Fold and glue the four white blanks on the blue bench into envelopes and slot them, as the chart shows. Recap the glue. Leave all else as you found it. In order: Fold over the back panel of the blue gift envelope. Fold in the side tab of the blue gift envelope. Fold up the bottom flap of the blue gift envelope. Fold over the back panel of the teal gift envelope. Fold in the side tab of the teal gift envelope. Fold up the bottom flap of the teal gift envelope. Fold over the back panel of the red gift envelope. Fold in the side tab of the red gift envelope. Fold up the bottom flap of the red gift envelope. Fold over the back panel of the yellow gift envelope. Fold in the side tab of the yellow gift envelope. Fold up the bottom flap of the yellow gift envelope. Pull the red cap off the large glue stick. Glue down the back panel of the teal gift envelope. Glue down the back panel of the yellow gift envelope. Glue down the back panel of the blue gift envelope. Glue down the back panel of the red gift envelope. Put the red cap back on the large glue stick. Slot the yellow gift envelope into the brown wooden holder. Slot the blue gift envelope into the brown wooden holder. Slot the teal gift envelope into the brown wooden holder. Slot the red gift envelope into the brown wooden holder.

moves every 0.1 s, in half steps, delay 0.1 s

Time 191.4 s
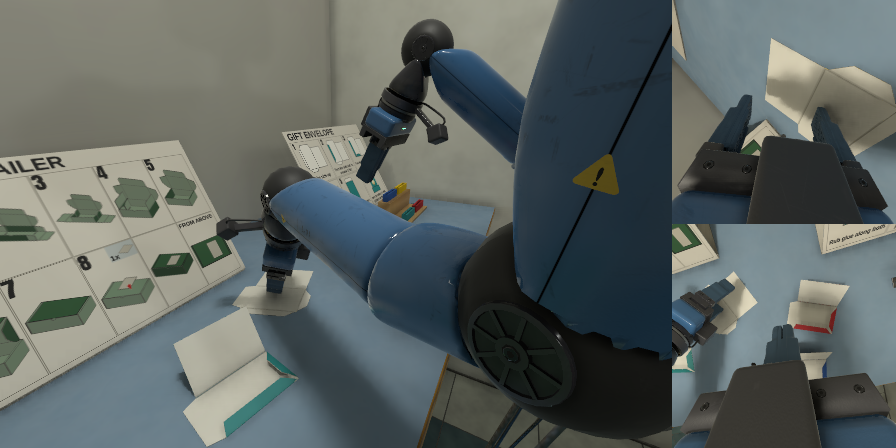C520 R513531397463589526558500581000e598523360 L472573382477579557490556418075e528523281

L500492498
L500484500
L500484502
hold
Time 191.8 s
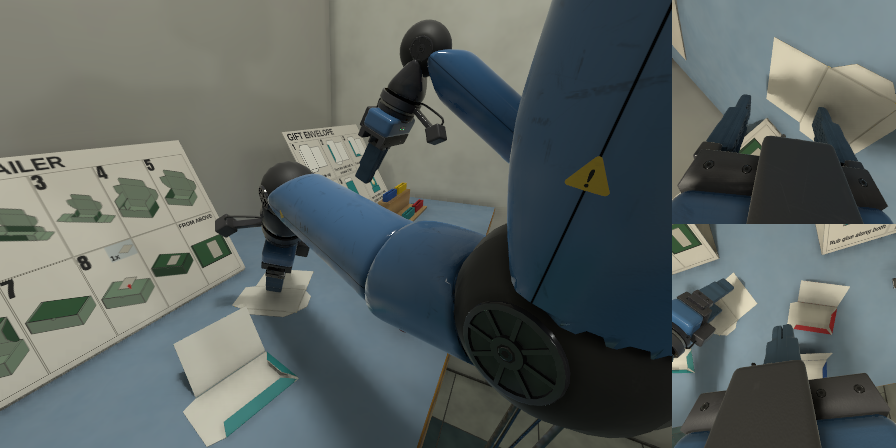C520 R512531397463589526558500581000e598523360 L472571381477579556490556418077e528523281

hold
hold
L500498502500500500503
L501498506498500500500
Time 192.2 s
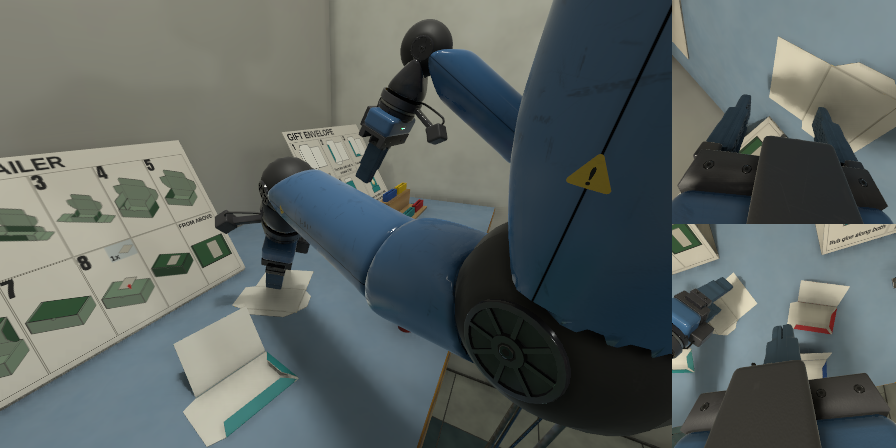C520 R513531398463589526558500581000e598523360 L472570382477579556490556418077e528523282

L503506517481500503500
L504516523460500505500
L504518523448500506500
L503518519444500504500
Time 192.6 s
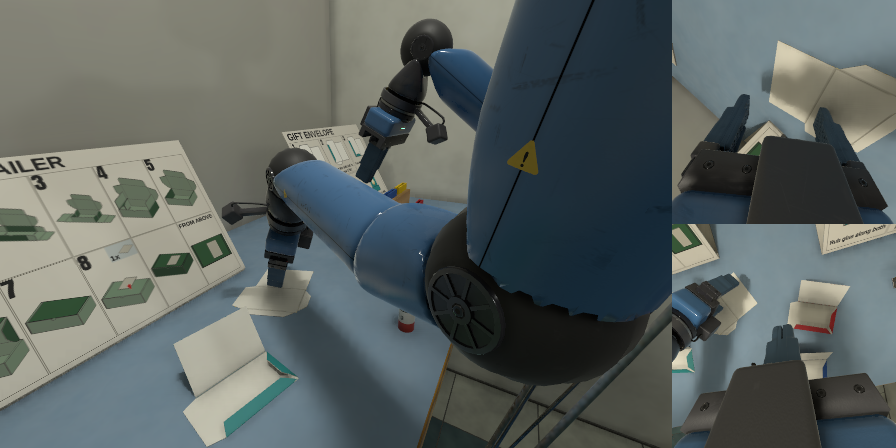C520 R513531397463589526558500581000e598523360 L472572385475588540489538408080e523520294

L502518511450502486500
L501518506457502467500
L499516504463502460500
L500510502473502468500
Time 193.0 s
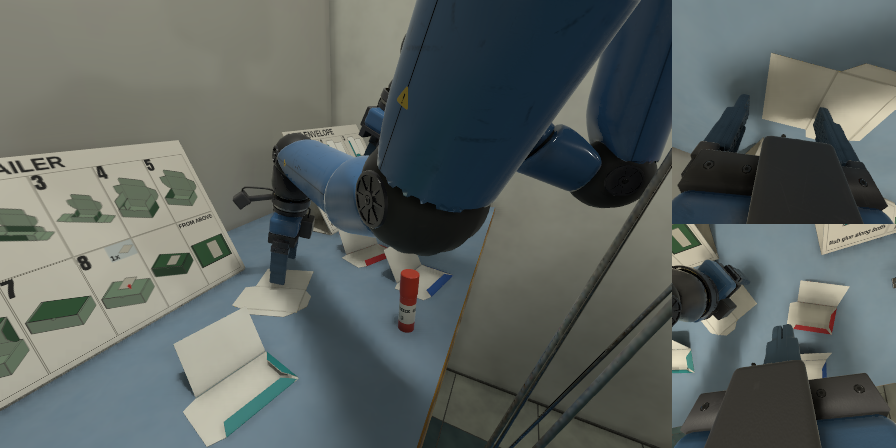C520 R513531398463589526558500581000e598523360 L472576388489599506490504401080e512510316

L502504500487502483500
hold
hold
hold
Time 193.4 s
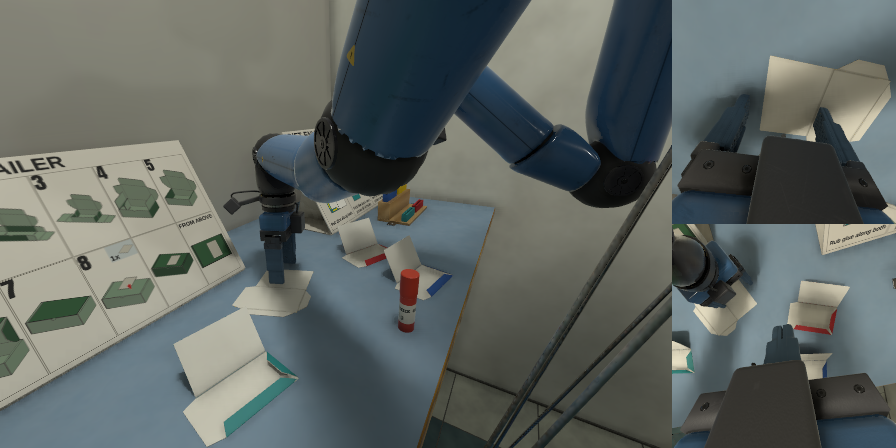C520 R512532398463589526558500581000e598523360 L473577388500600496489496401080e509506320

hold
L498498498502502511496
L499498496504502523500
L501496494503502527500
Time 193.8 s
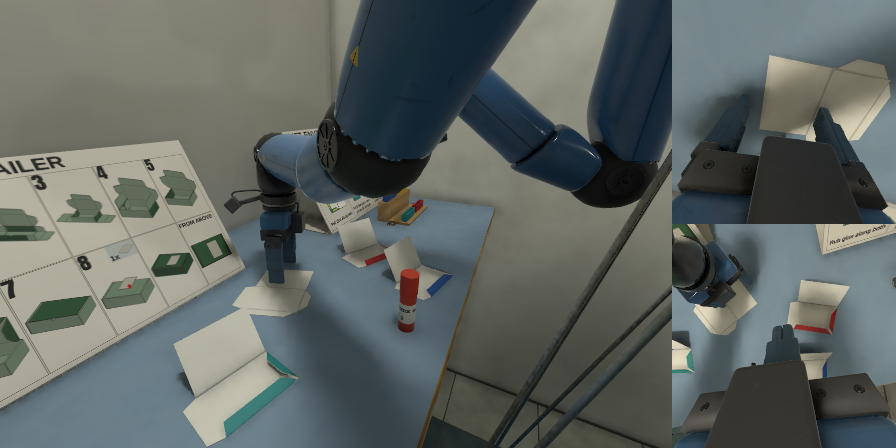C520 R513532398463589526558500581000e598523360 L472577388497600497488497401080e510507319

L501494494503504527506
L499494494503504525500
L499496494504502523500
L501506496501502515500
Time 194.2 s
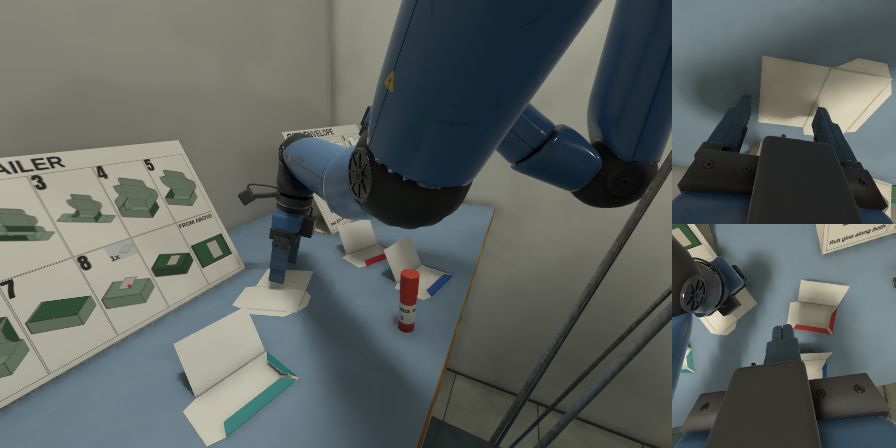C520 R513531397463589526558500581000e598523360 L472576386475597501487497401076e518513312

L500514498
L500516498
L498512500
L499508496
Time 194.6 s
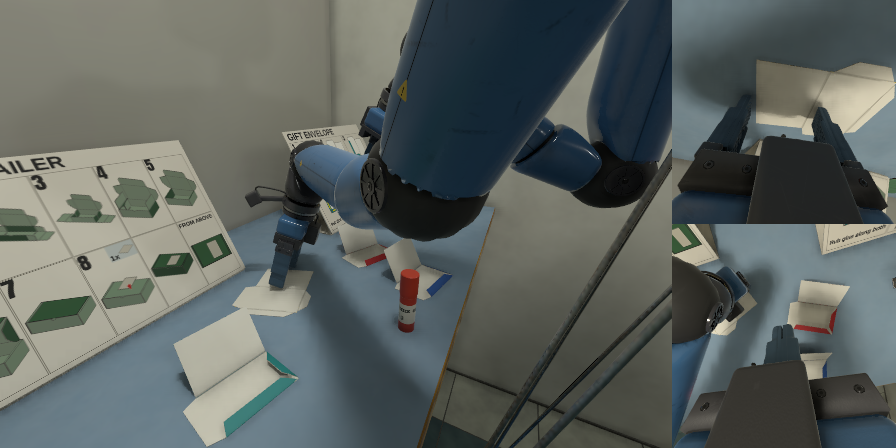C520 R513532398463589526558500581000e598523360 L472579386471596501486497401075e518513312

L498504491
L498504487
L499506485
L498522479
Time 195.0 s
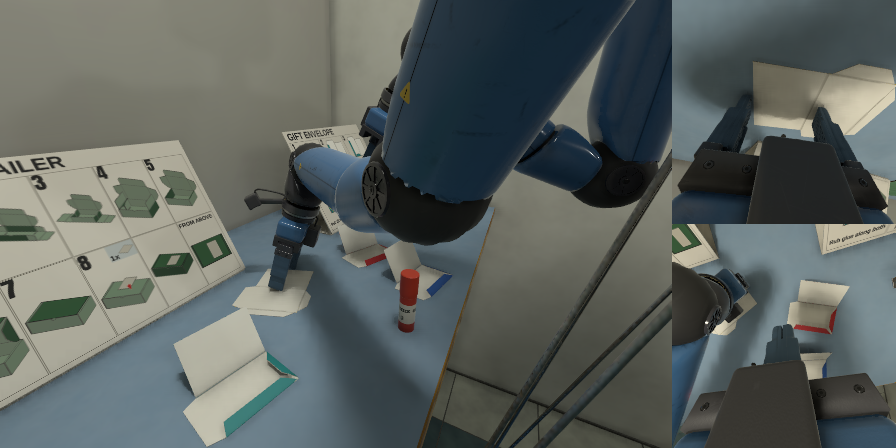C520 R513532398463589526558500581000e598523360 L472579385471596502486498401076e518514310

L497536475496500501500
L497538473
hold
hold
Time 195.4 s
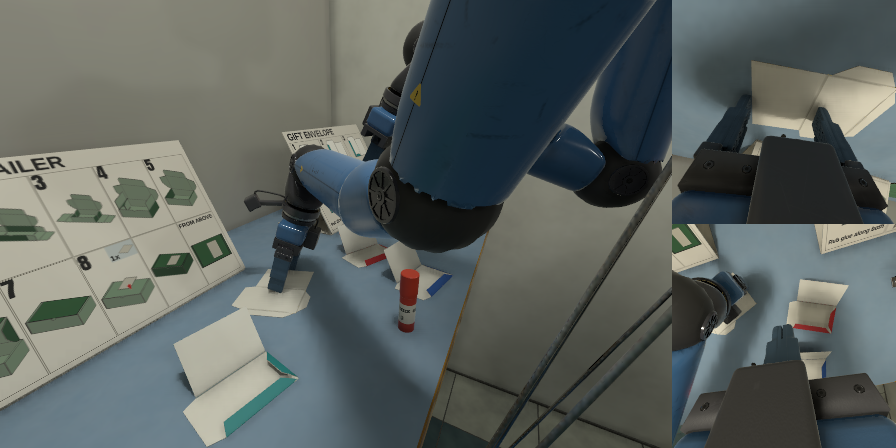C520 R514531398463589526559500581000e598523360 L472579384470595505485500401076e519515308

hold
L498538477488498498496
L498538479
L498538479
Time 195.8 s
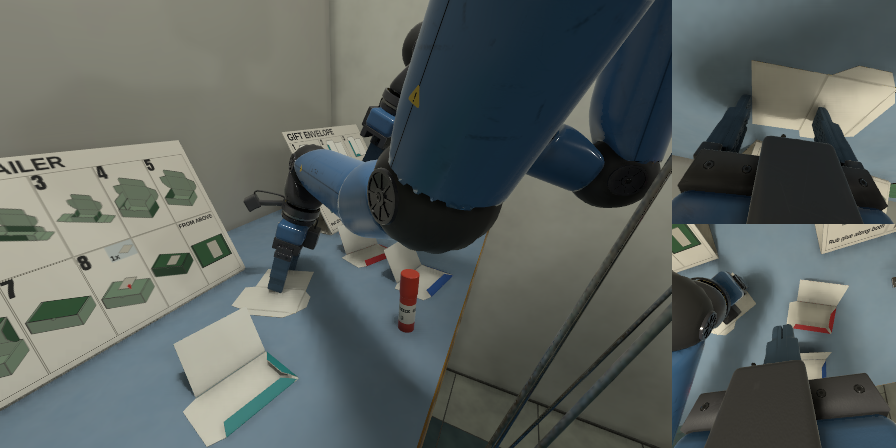C520 R513531397463589526558500581000e598523360 L472579384470595504486500401077e519515309

L498538479490500500507
L499538482490500500500
hold
hold
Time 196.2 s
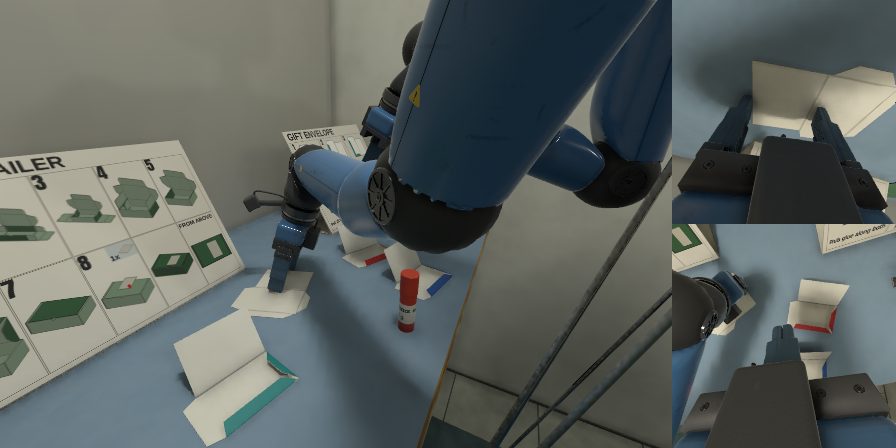C520 R513531397463589526558500581000e598523360 L472579384470595504486500401074e519515309

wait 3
L499536484490500498500
L499532485492500499500
L498530487
L498528487494500499500
L498526489
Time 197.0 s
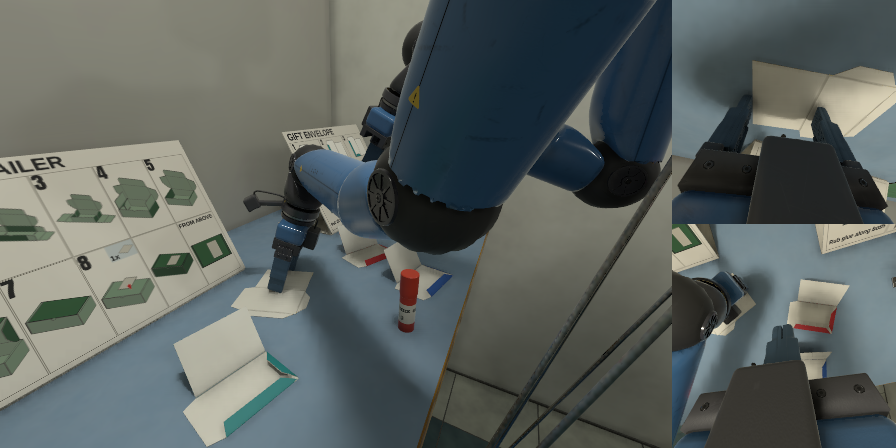C520 R513531397463589526558500581000e598523360 L472579384470595504486500401074e519515309

L498526489496500499500
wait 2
L498524489500500498500
L500522492505500497500
L500520492507500497500
L499520494509500498500
L499518494511500498500
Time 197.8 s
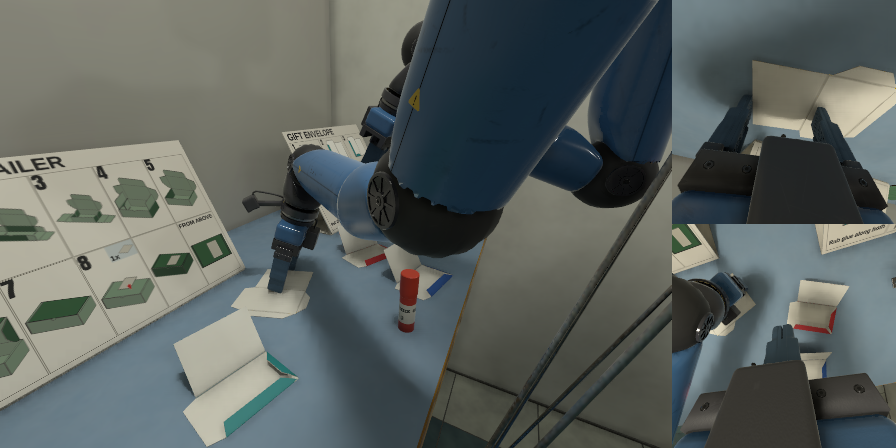C520 R513531397463589526558500581000e598523360 L472579384471595506486502401074e519516307

L499516494513500496500
L499514494517500497500
L499512494519500496500
L499512494523500496500
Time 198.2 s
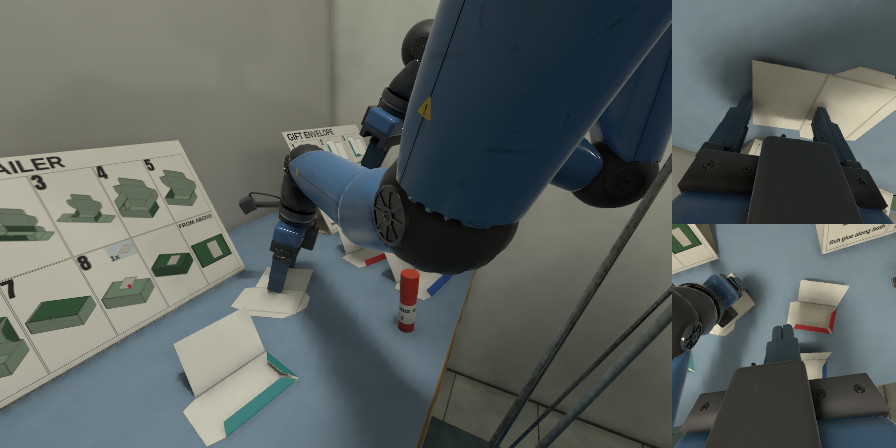C520 R513531397463589526558500581000e598523360 L472578384472595514486510401074e520517303

L499510494523500496500
L499514494515500497500
hold
hold
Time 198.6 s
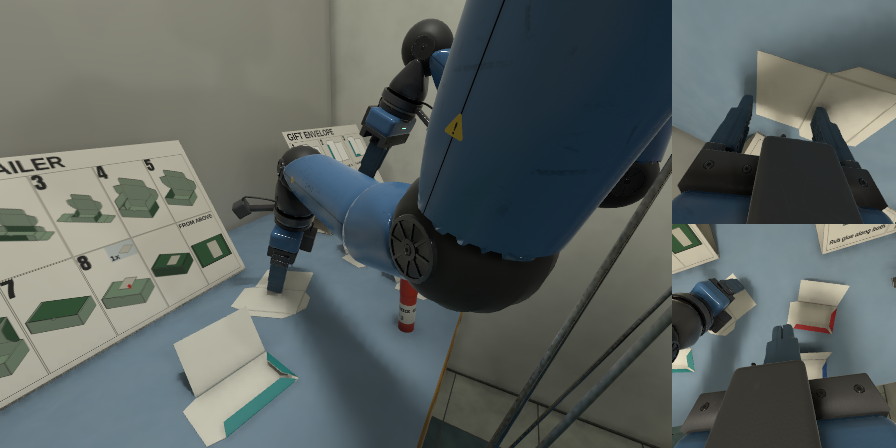C520 R513531397463589526558500581000e598523360 L472577383474593526486523404072e522519297

L500518498502500498505
L500520500500500500500
L500522500494500501500
L500526500485500501500
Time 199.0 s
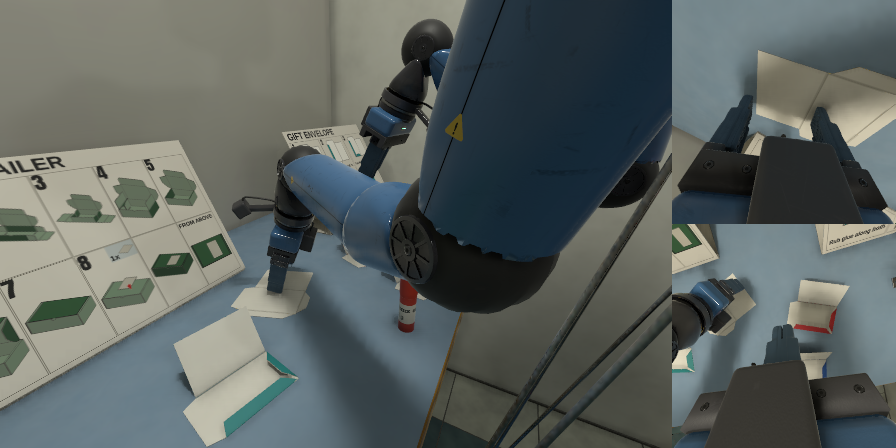C520 R513531397463589526558500581000e598523360 L472577384473593525486521403075e521519299

L498528498482500501500
L499528496484500501500
L499526496488500500500
L499526494492500500500
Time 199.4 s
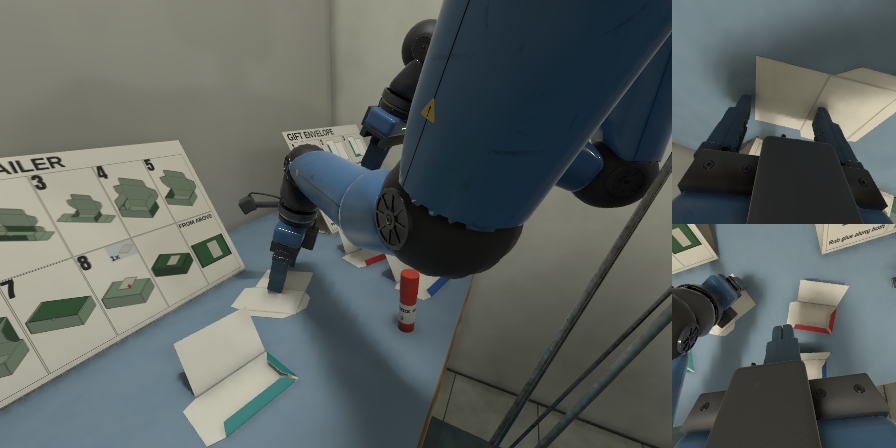C520 R513531397463589526558500581000e598523360 L472578384472595512486509401076e520517304

L499526494492500500500
L499526494492500499500
hold
hold
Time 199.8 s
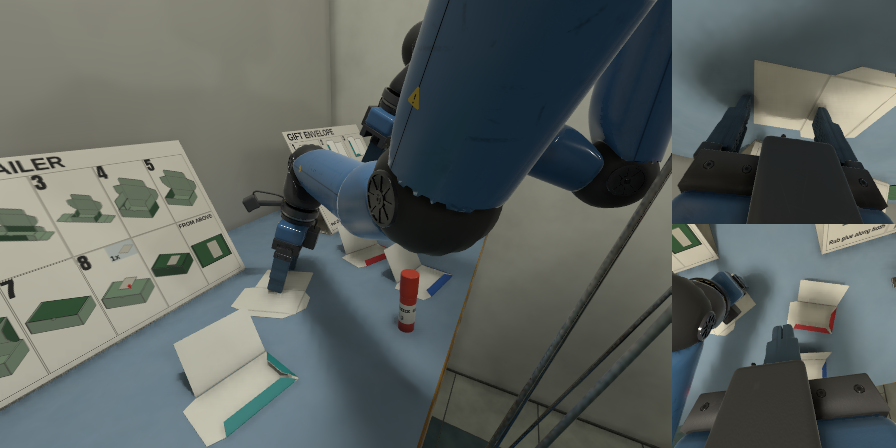C520 R513531397463589526558500581000e598523360 L472579384471596504486500401077e519515309

L500522492502500500493
hold
L500524490
hold
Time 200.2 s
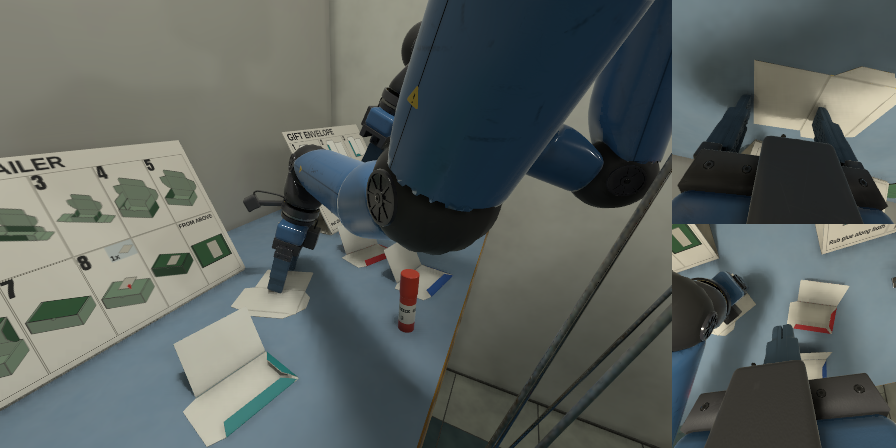C520 R513531397463589526558500581000e598523360 L472579384470595504486500401077e519515308

hold
hold
hold
L500524492501500496506
hold
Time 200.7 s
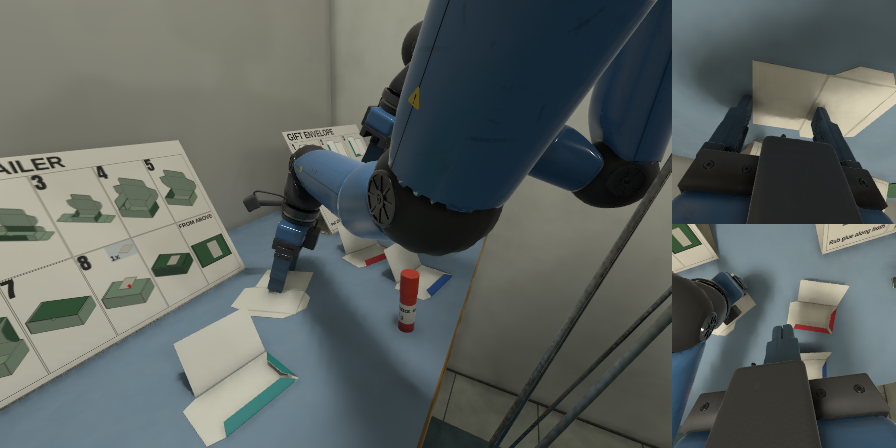C520 R513531397463589526558500581000e598523360 L472579384471595504486500401074e519515308

hold
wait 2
L500522492504500499500
hold
L499520494506500499500
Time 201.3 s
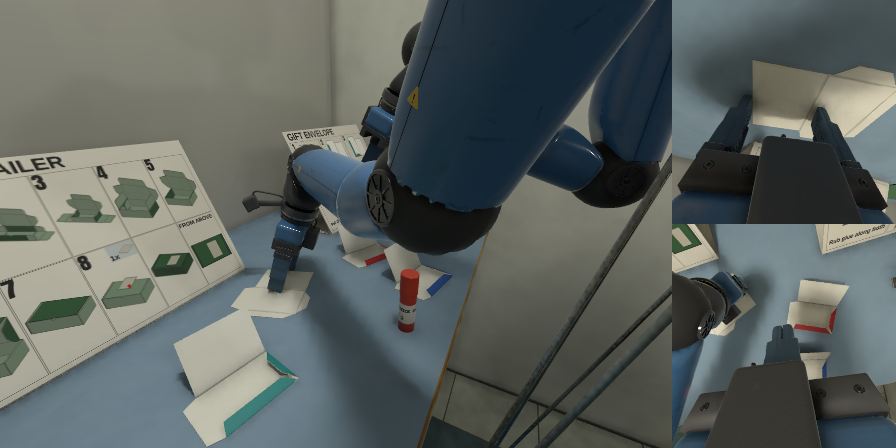C520 R513531397463589526558500581000e598523360 L472579384471595505486501401074e519515308

L499520494509500498500
L499518494511500496500
L499518494513500496500
L499516494515500497500
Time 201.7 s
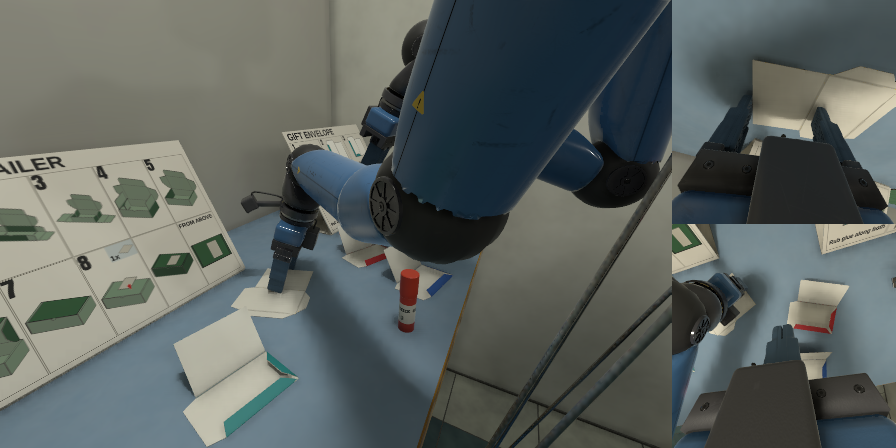C520 R513531397463589526558500581000e598523360 L472578384472595510486506401074e520516305

L499514494519500497500
L499512494523500496500
L499512494523500496500
L499516494515500497500
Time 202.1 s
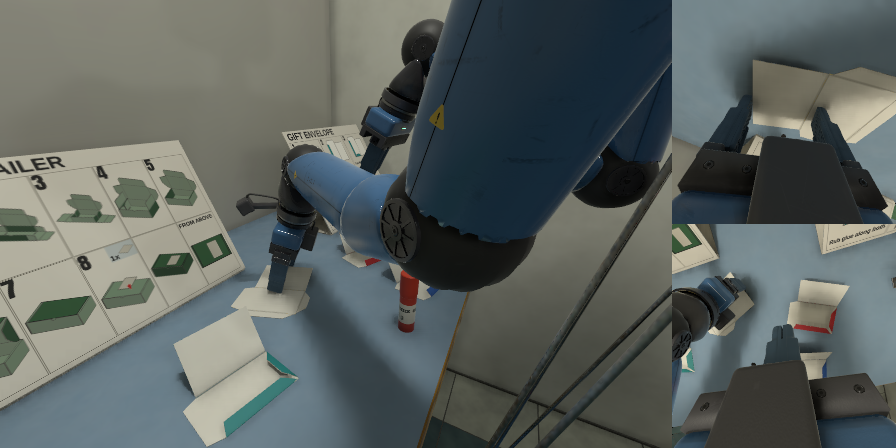C520 R513531397463589526558500581000e598523360 L472577384473594522486519403073e521519298

L498518498509500498500
hold
L500520500
L500520500502500498507
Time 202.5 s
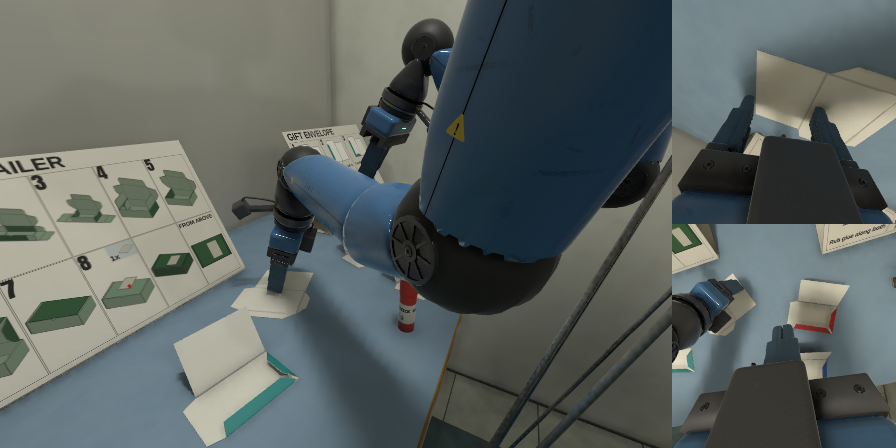C520 R513531397463589526558500581000e598523360 L472577383474593525486523404069e522519297

L500520502
L501520504502500498500
L501524504496500499500
L500528500485500501500
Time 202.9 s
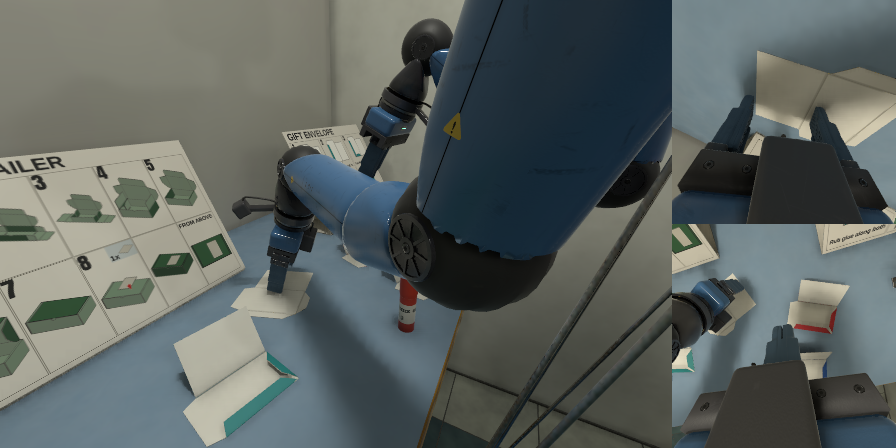C520 R513531397463589526558500581000e598523360 L472577384473593524486521403075e521519299

L500530498484500501500
L500530498485500501500
L501528496488500500500
L501526496492500499500
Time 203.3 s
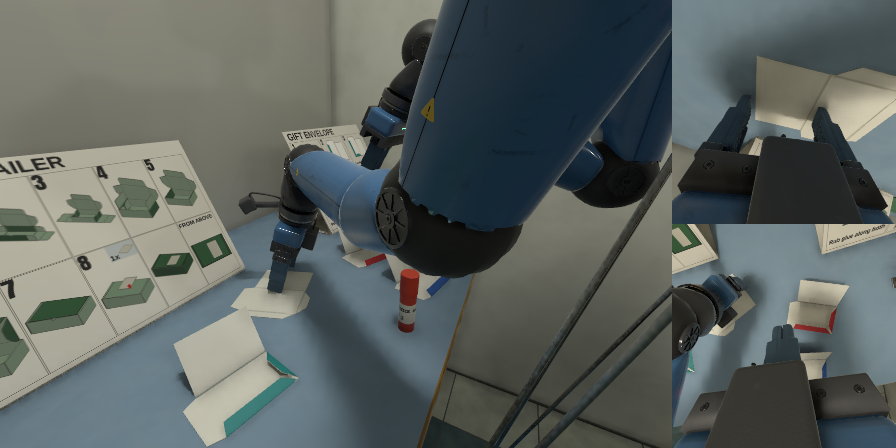C520 R513531397463589526558500581000e598523360 L472578384471595511486507401076e519516306

L501526494494500499500
L499526494494500499500
hold
hold
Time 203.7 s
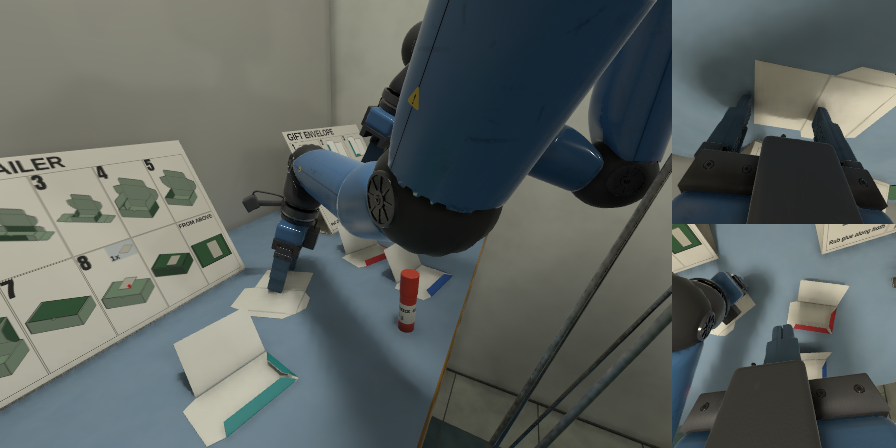C520 R513531397463589526558500581000e598523360 L472579384471596504486500401076e519515309

L500524492502500498496
hold
hold
L500524492500500498507
hold
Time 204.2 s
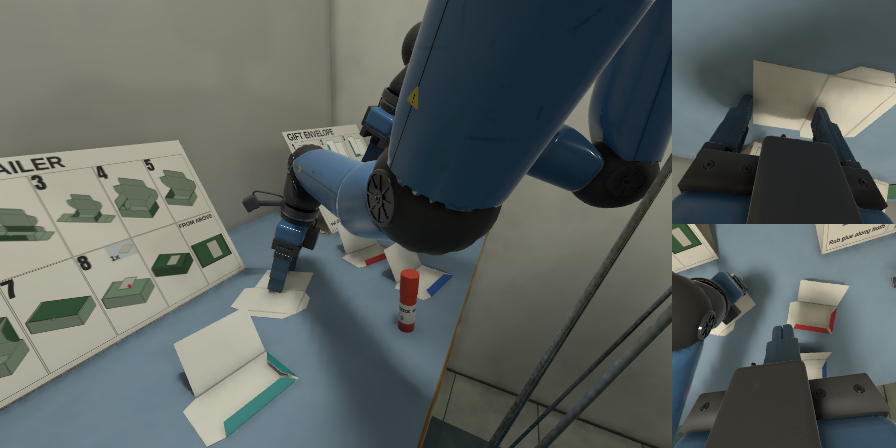C520 R513531397463589526558500581000e598523360 L472579384471596504486500401073e519515309

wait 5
L500526492498500500500
L500528492496500501500
L500536488490500500500
L499544485486500499500
